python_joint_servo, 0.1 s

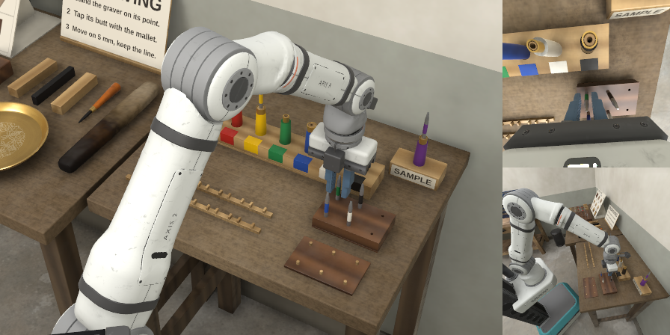R joints 49 30 99 0 52 -12, 420 -409 55, 0 0 -100, -59 -81 0, 19. Torso joints 380. Base. Camera -566 -135 1039, 73 -8 -68, -12 -99 -1
arm.servo_j([0.849, 0.520, 1.721, 0.002, 0.902, -0.215])
arm.gripper.move(0.019)
torso.move(0.380)
base.move(0.000, 0.000, 0.000)

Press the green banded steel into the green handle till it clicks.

arm.servo_j([0.849, 0.521, 1.720, 0.002, 0.901, -0.216])
arm.gripper.move(0.020)
